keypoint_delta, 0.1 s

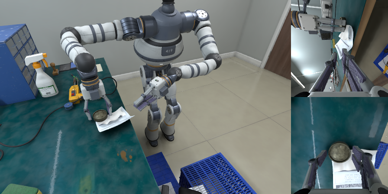R -216 454 512, 2 100 -5, 91 0 41, 73. L -44 419 524, -74 25 -63, 19 97 16, 14. Camera 480, -2 59 81, 100 4 0

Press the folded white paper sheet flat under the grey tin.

R499500499510499488494499516 L512522479499487492503486494
